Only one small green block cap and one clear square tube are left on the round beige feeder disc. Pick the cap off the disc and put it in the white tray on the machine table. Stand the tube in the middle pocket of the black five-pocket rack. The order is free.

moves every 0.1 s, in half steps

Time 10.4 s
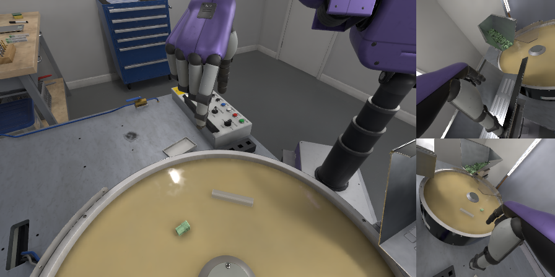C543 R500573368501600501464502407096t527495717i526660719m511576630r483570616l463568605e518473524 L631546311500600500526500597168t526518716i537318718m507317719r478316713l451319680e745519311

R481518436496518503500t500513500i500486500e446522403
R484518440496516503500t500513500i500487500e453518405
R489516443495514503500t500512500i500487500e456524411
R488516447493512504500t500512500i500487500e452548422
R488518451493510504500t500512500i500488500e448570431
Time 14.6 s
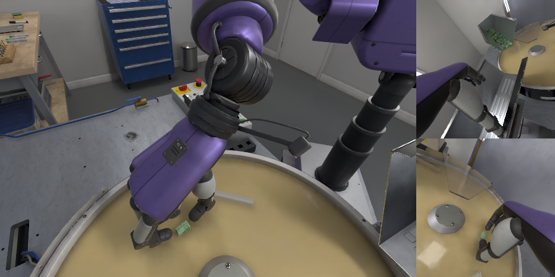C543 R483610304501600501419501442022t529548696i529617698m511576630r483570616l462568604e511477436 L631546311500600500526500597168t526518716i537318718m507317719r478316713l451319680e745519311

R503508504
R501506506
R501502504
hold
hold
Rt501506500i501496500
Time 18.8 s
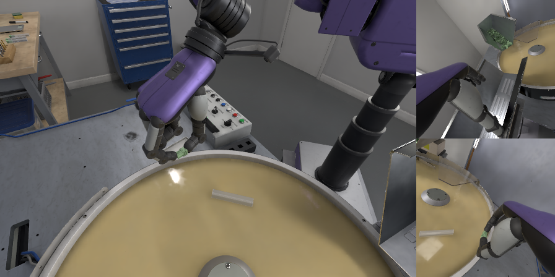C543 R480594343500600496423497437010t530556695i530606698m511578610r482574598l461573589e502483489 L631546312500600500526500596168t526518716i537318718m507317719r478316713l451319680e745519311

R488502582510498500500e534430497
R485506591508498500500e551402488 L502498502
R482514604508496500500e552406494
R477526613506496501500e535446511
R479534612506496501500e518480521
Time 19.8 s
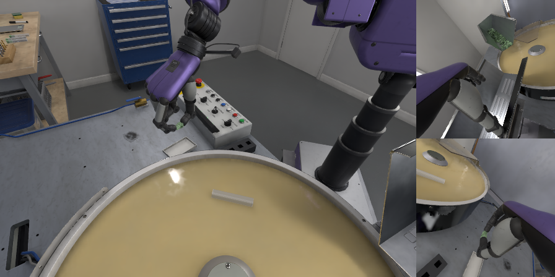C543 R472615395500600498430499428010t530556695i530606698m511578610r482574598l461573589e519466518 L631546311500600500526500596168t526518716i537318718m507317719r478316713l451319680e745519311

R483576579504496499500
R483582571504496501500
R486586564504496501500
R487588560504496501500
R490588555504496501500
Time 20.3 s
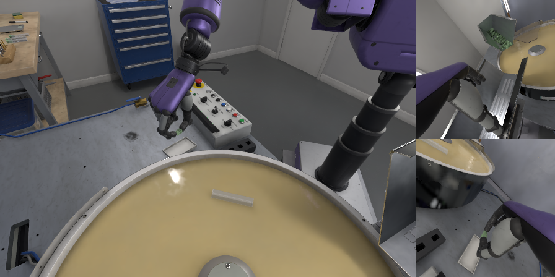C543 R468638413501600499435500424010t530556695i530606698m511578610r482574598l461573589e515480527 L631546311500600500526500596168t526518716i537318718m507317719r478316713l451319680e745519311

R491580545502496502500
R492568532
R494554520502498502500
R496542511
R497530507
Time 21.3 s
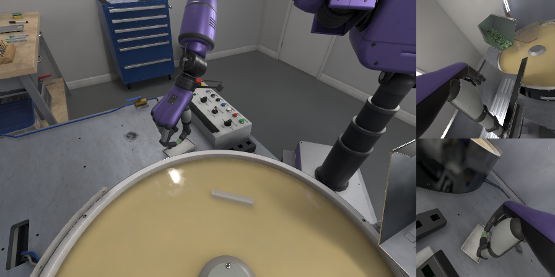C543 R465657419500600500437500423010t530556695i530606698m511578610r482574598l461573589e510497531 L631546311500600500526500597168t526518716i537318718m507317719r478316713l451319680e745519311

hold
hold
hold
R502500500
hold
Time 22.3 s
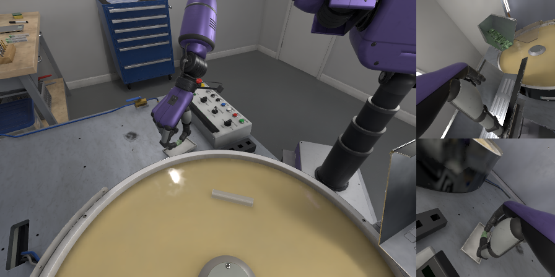C543 R465659419500600500437500423010t530556695i530606698m511578610r482574598l461573589e509498530 L631546311500600500526500597168t526518716i537318718m507317719r478316713l451319680e745519311

R498530500
R498530502
R501524504
R500518502
R501512504
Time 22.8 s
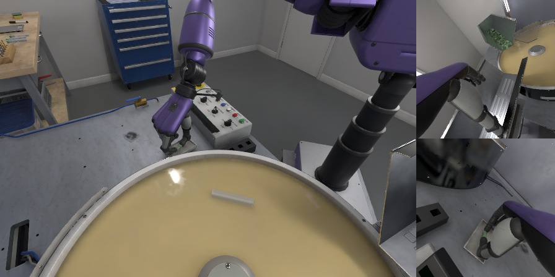C543 R465666419501600500437501423010t530556695i530606698m511578610r482574598l461573589e507504529 L631546311500600500526500596168t526518716i537318718m507317719r478316713l451319680e745519311

R500506502
R500502502
hold
hold
Rt500503499i501496498
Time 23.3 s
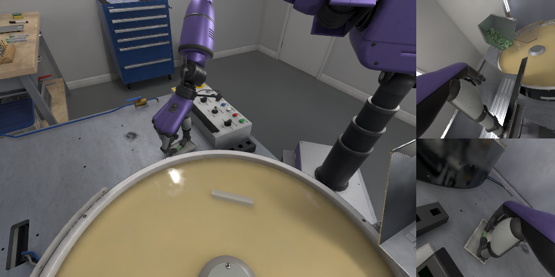C543 R465666419500600500437500423010t530556695i530606698m511578610r482574598l461573589e507505529 L631546311500600500526500597168t526518716i537318718m507317719r478316713l451319680e745519311

Rt500501500i500499500l500500501
Rt500498500i500502500l500500501
Rt500497500i499503500l501500500
Rt500496500i499504500l501500500
Rt500494500i499507500m500499505r500499503l501499503
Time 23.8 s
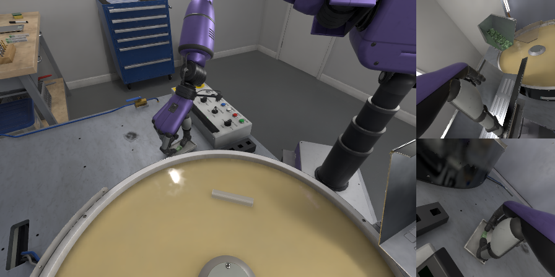C543 R465666419500600500437500423014t530553695i530609698m511578610r482575598l461573589e507505529 L631546311500600500526500597168t526518716i537318718m507317719r478316713l451319680e745519311

Rt500496500m500498512r500497507l502495505
Rm500497513r500498506l502497509
Rm500499512r500498510l501499505
Rm500500508r500499508l501500503
Rr500499508l501500503
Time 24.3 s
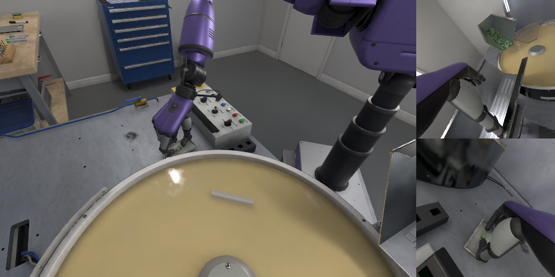C543 R465666419500600500437500423020t530549695i529615698m511576628r482571611l462569598e507505529 L631546311500600500526500597168t526518716i537318718m507317719r478316713l451319680e745519311

Rm500501503r500500504
R500492502r500500503l501500503
R500480502l500500503
R500466502l500500503
R500454502l501500503
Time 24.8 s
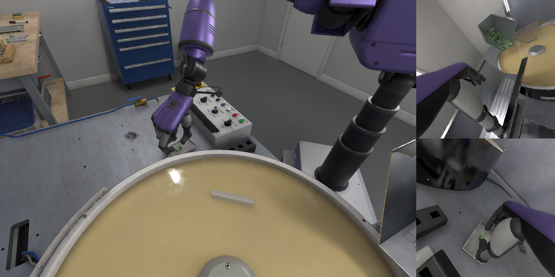C543 R465661419500600500436500423021t530549695i529615698m511576629r482571615l462569603e508502530 L631546311500600500526500597168t526518716i537318718m507317719r478316713l451319680e745519311

R500460502
R500480502
R501496504500498500500
hold
hold
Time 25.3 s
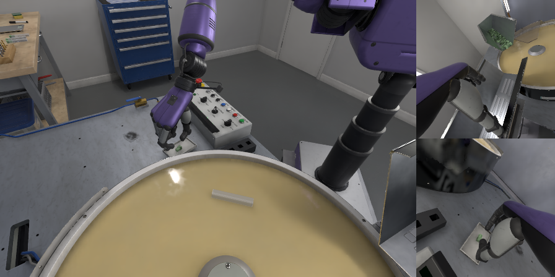C543 R465658419500600500437500422021t530549695i529615698m511576629r482571615l463569604e509497530 L631546311500600500526500596168t526518716i537318718m507317719r478316713l451319680e745519311

R502496502 L503494504
R500490502e486500478 L501490504e506502499
R501482504e486492480 L501482504e506494499
R501472504e486484482 L501472504e504486501
R503466504e486478480 L503464504e504480501
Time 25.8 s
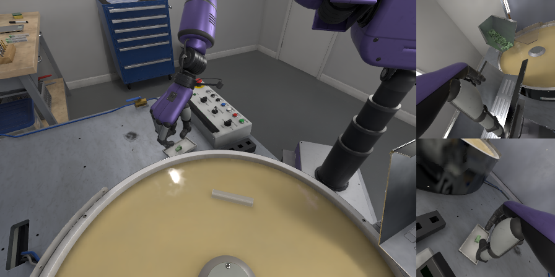C543 R465653419500600500437500422021t530549695i529615698m511576629r482571615l463569604e510494531 L631542312500600500526500596168t526518716i537318718m507317719r478316713l451319680e745516311

R500460502e486472480 L501458504e504472501
R500452502e488466480 L501452504e505468503
R500448502e488462480 L501448504e503468504
R502452502e486464480 L501450504e502470502
R501456504e486466478 L500454502498500500500e504470501
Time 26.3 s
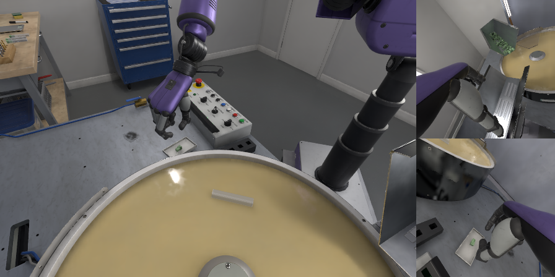C543 R465640419500600500437500422021t530549695i529615698m511576629r482571615l463569604e510483532 L631528312500600500526500596168t526518716i537318718m507317719r478316713l451319680e745505313

R501462504e486470478 L501462504e506474501
R500464502e486474478 L501464504e506476499
R502464502e484476479 L501464504e504478499
R500460502e484472481 L501460504e504474499
R500456502e486468480 L501456504e506468501
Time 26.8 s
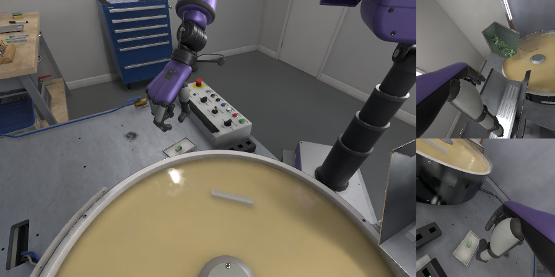C543 R465630418500600500437500422021t530549695i529615698m511576629r482571615l463569604e510473533 L631518312500600500526500596168t526518716i537318718m507317719r478316713l451319680e745495314

R501460504e486472478 L501460504e506472499
R501460504e486470478 L503460504e504474499
R500460502e486472478 L500460502e504474499
R500462502e484474479 L501462504e506474499
R501460504e483472477 L501460504e504472499
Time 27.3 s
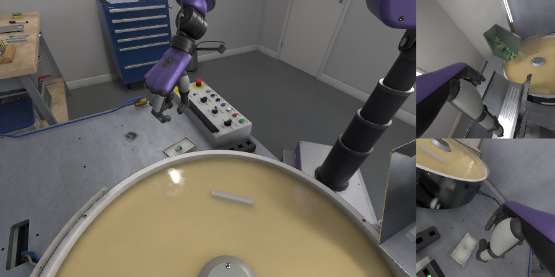C543 R465619419500600500437500422021t530549695i529615698m511576629r482571615l463569604e510463533 L631508312500600500526500596168t526518716i537318718m507317719r478316713l451319680e745485314

R501456504e486466478 L501454504e504468499
R501456504e485468476 L501454504e504468499
R501460504e483472477 L503460504e506470499
R500456502e485468476 L500456502e506466499
R500460502e485472476 L500460502e504472499
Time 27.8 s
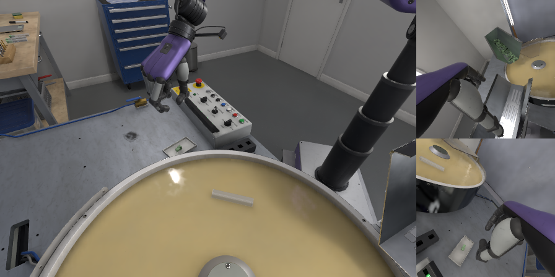C543 R465608419500600500437500422021t530549695i529615698m511576629r482571615l463569604e510451533 L631497311500600499526501596168t526518716i537318718m507317719r478316713l451319680e745474315

R501464504e483476477 L501462504e504476499
R501460504e483472477 L501458504e504470499
R501456504e485468476 L501454504e506466499
R501458504e485470476 L501458504e504470499
R503462504e483474477 L503462504e504474499
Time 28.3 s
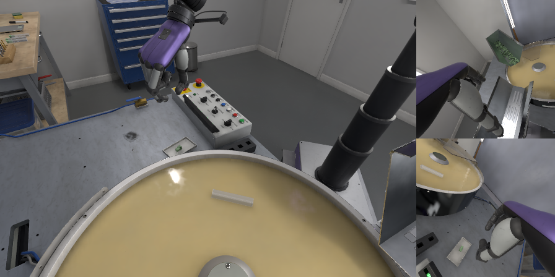C543 R465597419500600500437500422021t530549695i529615698m511576629r482571615l463569604e510441534 L631486311500600499526500596168t526518716i537318718m507317719r478316713l451319680e745463315

R500458502e483470477 L501458504e505470497
R500456502e483468475 L501456504e505466497
R501454504e483466475 L501454504e504464499
R501458504e483468475 L501456504e505466497
R501464504e483474475 L501462504e505468497
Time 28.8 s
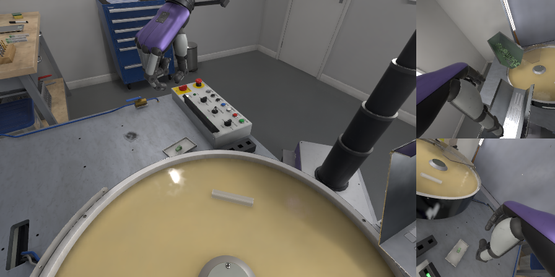C543 R465586419500600500437500422021t530549695i529615698m511576629r482571615l463569604e510429534 L631475311500600499526501596168t526518716i537318718m507317719r478316713l451319680e745452315

R501472504e481482475 L501470504e507476496
R501480504e483492475 L501478504e505488497
R500488502e483500475 L501486504e506496499
hold
hold
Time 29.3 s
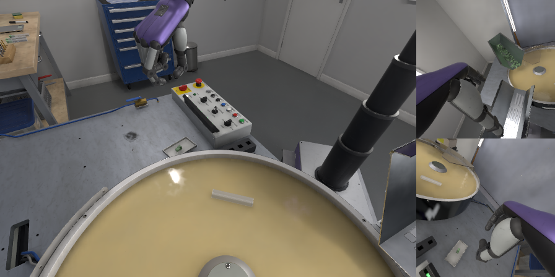C543 R465582419500600500437500422021t530549695i529615698m511576629r482571615l463569604e509424534 L631471311500600499526501596168t526518716i537318718m507317719r478316713l451319680e745447315

R503498504
hold
hold
R507502484497496496500t499502500i500498499
R516506458497490495500t500504500i501496499m500500498r500500498l500500498
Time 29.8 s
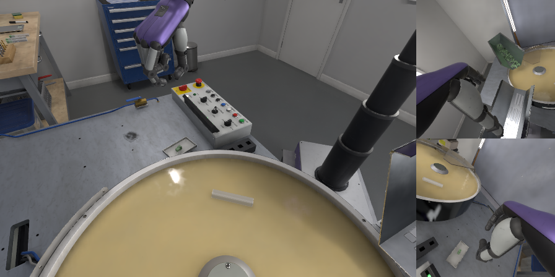C543 R466583416502600499439500421019t529550695i529615698m511576629r482571615l463569604e509425533 L631471312500600499526501596168t526518716i537318718m507317719r478316713l451319680e745447315

R529512429496486493500t500502500i500498499m499500500r500499500l500499500
R537516411496486493500t500504499i500496499m500500497r500500497l500500497
R542516404495488493500t500499501i500500501m500500502r500500501l501500501 L502498502502500500500
R544514404493488493500t500499501m500500502
R540510404493490495500
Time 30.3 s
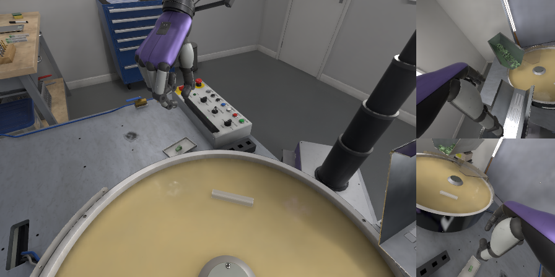C543 R477588391511599497450503414017t529552696i530613698m511576630r483570615l463569604e501432518 L631471311500600500526500597168t526518716i537318718m507317719r478316713l451319680e746447315

R538508403493490495500l500500501
R538508403491490496500
R541510400491490496500
R542512402491490496500
R540512402491490496500
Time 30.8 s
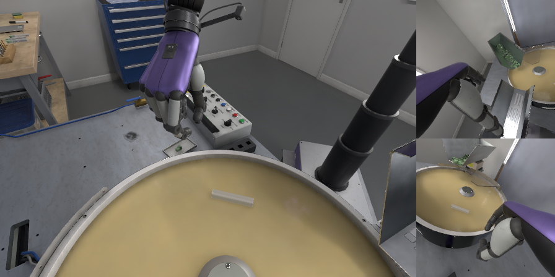C543 R488592364518598496459504409017t529551696i530613698m511576630r483570615l462569604e495454507 L631471311500600500526500597168t526518716i537318718m507317719r478316713l451319680e746447315

R539512400489490494500
R541514400489490494500
R540518402489490496500
R539522409491490496500
R533522418491492496500
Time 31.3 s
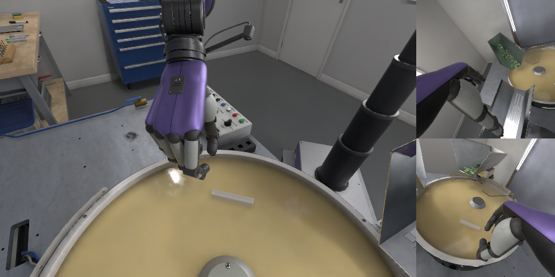C543 R499598337527596495470504405017t529551696i530613698m511576630r483570615l462569604e495483493 L631471311500600500526500597168t526518716i537318718m507317719r478316713l451319680e746447315

R527518429489492498500
R520516445490494500500
R515516462492498500500 L501498506
R508512478494500499500
R504510491494500501500
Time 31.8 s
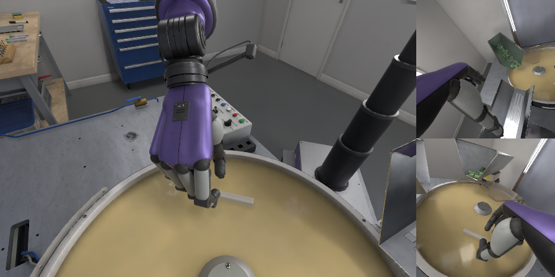C543 R504603325531595494476501403017t529551696i530613698m511576630r483570615l462569604e498497482 L631471311500600500526500597168t526518716i537318718m507317719r478316713l451319680e745447315

R500504498
R502500502
R502498502
hold
hold
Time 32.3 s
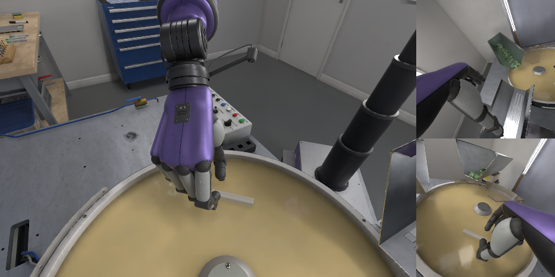C543 R504604325530595492475500403017t529551696i530613698m511576630r483570615l462569604e498498482 L631471311500600500526500597168t526518716i537318718m507317719r478316713l451319680e745447315

hold
hold
hold
R499496504
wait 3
R498508502
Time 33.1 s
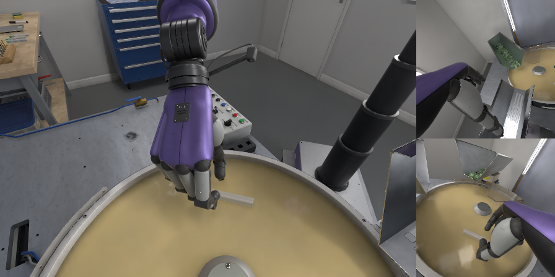C543 R504604325530595492475499403017t529551696i530613698m511576630r483570615l462569604e498498483 L631471311500600500526500597168t526518716i537318718m507317719r478316713l451319680e745447315

R498520502
R500528502502500500500e512536459
R500528500
R500522500
R502516502
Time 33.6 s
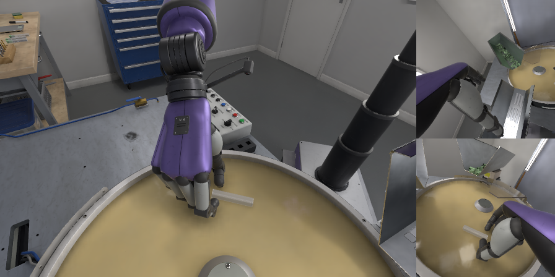C543 R504611324530595493476501403017t529551696i530613698m511576630r483570615l462569604e499501480 L631471311500600500526500597168t526518716i537318718m507317719r478316713l451319680e745447315

R501510504
R501506504
R501502504
hold
hold
hold
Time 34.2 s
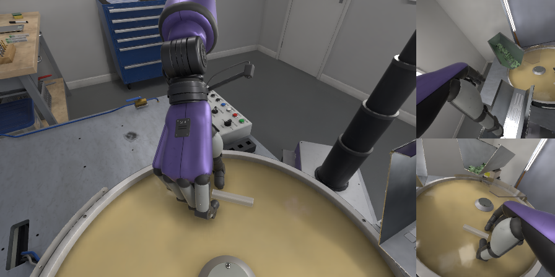C543 R504612324530595493475500403017t529551696i530613698m511576630r483570615l462569604e500502480 L631471311500600500526500597168t526518716i537318718m507317719r478316713l451319680e745447315

Rt500506500i500494500
hold
Ri500494500
Ri501494500
Rt500501500i501494500
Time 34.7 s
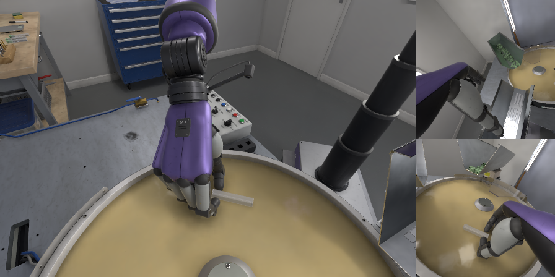C543 R504612324530595493475500403007t529557696i530606699m511576630r483570615l462569604e500502480 L631471311500600500526500596168t526518716i537318718m507317719r478316713l451319680e745447315

Rt500502499i501494499
Rt500503499i500494499
Rt500503500i500494500
Rt500503500i500495500
Rt500500499i500498499l501500499
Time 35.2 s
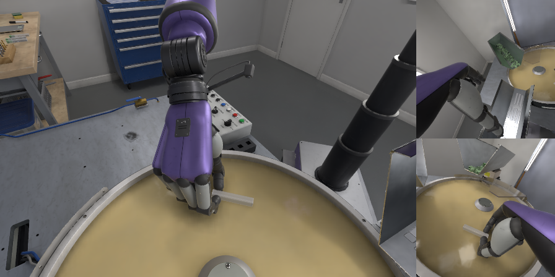C543 R504612324530595493475500403002t529560696i531600699m511576630r483570615l462569604e500502480 L631471311500600500526500597168t526518716i537318718m507317719r478316713l451319680e745447315

Rt501503498i501496497m500500496r500501496l501500496
Rt500506498i501494496m500499494r500500495
Rt501506498r500500495l501501495
Rt500507498i501493497m500500494r500500495l501501496
Rt501507498m500500494r500501495l501501496
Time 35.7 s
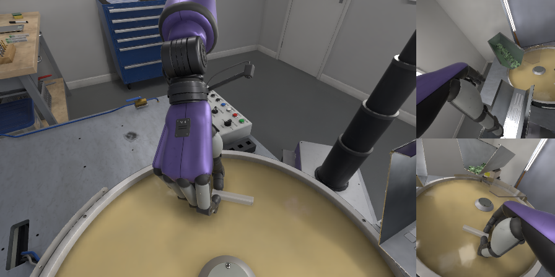C543 R504612324530595493475500403000t529561695i531599698m511576622r483570609l463570598e500502480 L631471311500600500526500597168t526518716i537318718m507317719r478316713l451319680e745447315

Rm500500494r500501495l501501496
Rm500500495r500501495l501501496
Rm500500495r500501495l500501496
Rm500500495r499501495l500501496
Rm500501496r499501496l500501496
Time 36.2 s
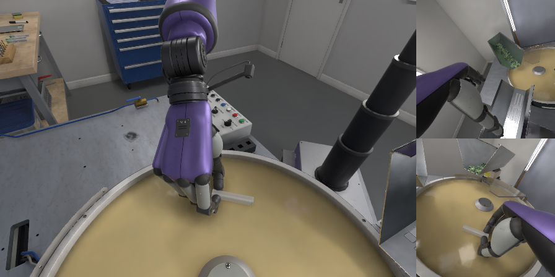C543 R504612324530595493475500403000t529561695i531599698m512576613r483572601l462571591e500502480 L631471311500600500526500597168t526518716i537318718m507317719r478316713l451319680e745447315

Rm500502497r499502497l500501497
hold
Rm500502498r500503499l500501499
R501490504
R501478504499498504500r499502499
R502458510498494511500
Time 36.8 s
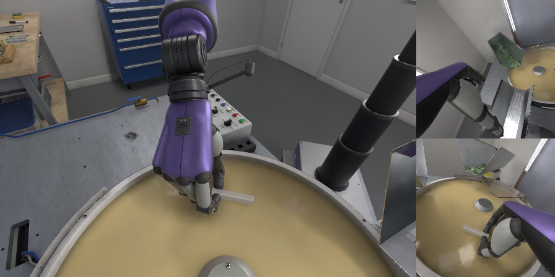C543 R503611324529595493476500403002t529561695i531599698m512579610r483575598l461573589e499501481 L631471311500600500526500597168t526518716i537318718m507317719r478316713l451319680e745447315

R505440517499492515500
R506428529500490518500
R511422543501484524500
R514428558502482528500
R514440569502482528500
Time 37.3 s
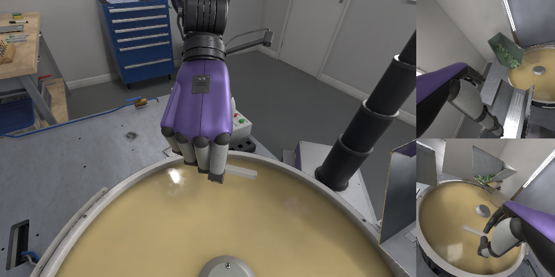C543 R504594331511599492486494401002t529561695i531599698m512579610r482575598l461573589e495484491 L631471311500600500526500596168t526518716i537318718m507317719r478316713l451319680e745447315

R513454577502480528500
R512464581502480528500
R514476583503482528500
R515488585504482530500
R517502584504482530500 L501498504
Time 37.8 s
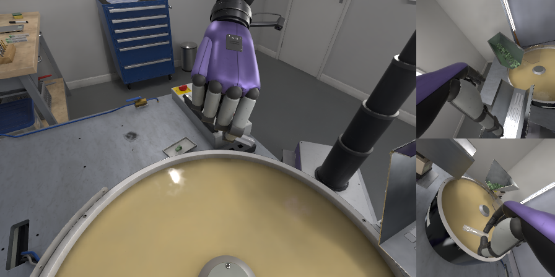C543 R508583353480597489507490401002t529561695i531599698m512579610r482575598l461573589e494460504 L631471311500600500526500596168t526518716i537318718m507317719r478316713l451319680e745447315

R519512586504482530500
R523524583504484530500
R522534579504484530500
R523542575504484530500
R523550577502484532500
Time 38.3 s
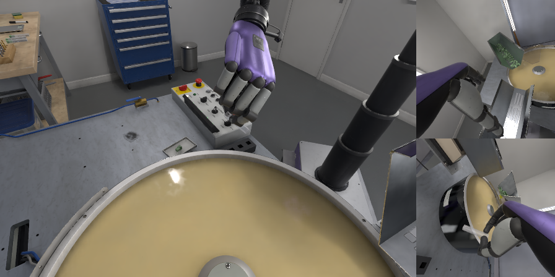C543 R513588373456588482526494404002t529561695i531599698m512579610r482575598l461573589e496449509 L631471311500600500526500596168t526518716i537318718m507317719r478316713l451319680e745447315

R526560580504484532500
R527570582504484532500
R524578579504484532500
R523586575504484530500
R522590569504484530500
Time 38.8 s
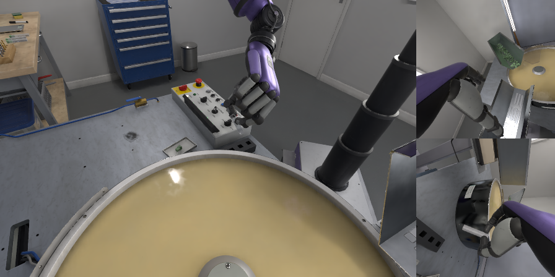C543 R519604391436572472542501409002t529561695i531599698m512579610r482575598l461573589e495461508 L631471311500600500526500596168t526518716i537318718m507317719r478316713l451319680e745447315

R521594563504486530500
R519594553503488528500
R516586542505490524500e514602489
R512572530504492520500e514584487
R508554519503492516500
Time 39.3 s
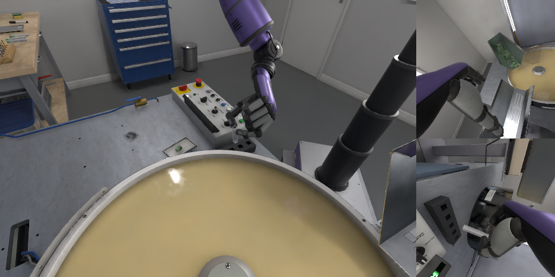C543 R524626403425554462551512415002t529561695i531599698m512579610r482575598l461573589e498486507 L631471311500600500526500596168t526518716i537318718m507317719r478316713l451319680e745447315

R507542517504494509500
R504524511503498505500
R502514508
R499508504502500500500
R498504502502498500500
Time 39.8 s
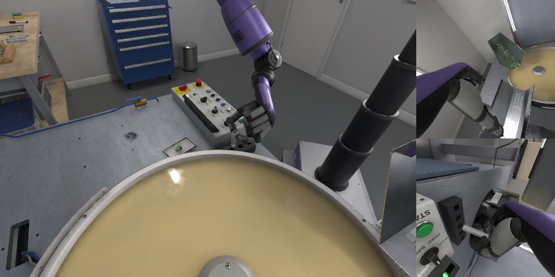C543 R524632405423550460553516417002t529561695i531599698m512579610r482575598l461573589e500493507 L631471311500600500526500597168t526518716i537318718m507317719r478316713l451319680e745447315

hold
R501498504
hold
hold
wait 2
R500500502
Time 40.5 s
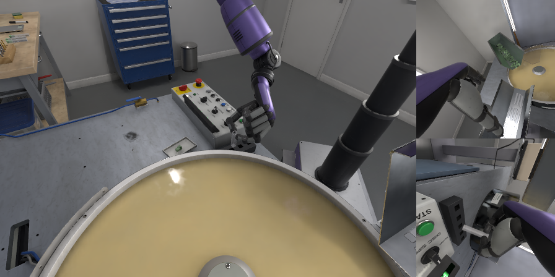C543 R524633405423550460554517417002t529561695i531599698m512579610r482575598l461573589e500493507 L631471311500600500526500597168t526518716i537318718m507317719r478316713l451319680e745447315

hold
R500500502
R500500502
hold
R500500502
R498506500
R496512499
R496514499
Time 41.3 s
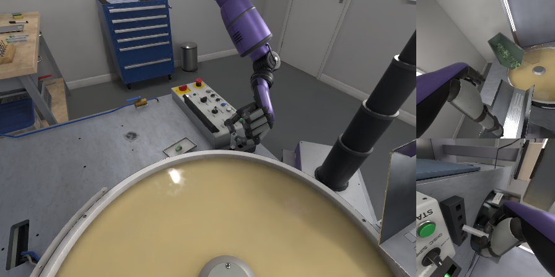C543 R523635404423550460554517417002t529561695i531599698m512579610r482575598l461573589e500494507 L631471311500600500526500597168t526518716i537318718m507317719r478316713l451319680e745447315

R498512498
R498510500
R498506502
hold
R500500502
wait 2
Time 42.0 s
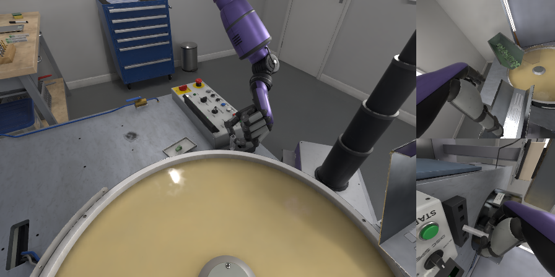C543 R523637404423550460554516417002t529561695i531599698m512579610r482575598l461573589e501496507 L631471311500600500526500597168t526518716i537318718m507317719r478316713l451319680e745447315

R500500500500502500500
R500502498
R500502498500502500500
R500502500
R502502502
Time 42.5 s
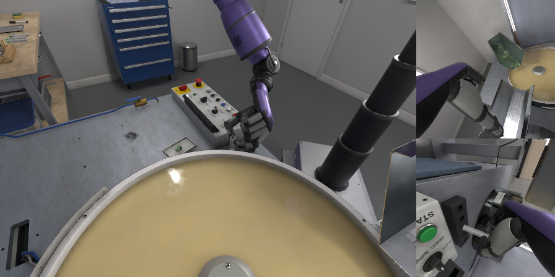C543 R523637403423550461553517417002t529561695i531599698m512579610r482575598l461573589e501497506 L631471311500600500526500597168t526518716i537318718m507317719r478316713l451319680e745447315

R501504506496500501500
R502506510492500502500
R503510514490500502500
R503510516489500504500
R503508516487500507500
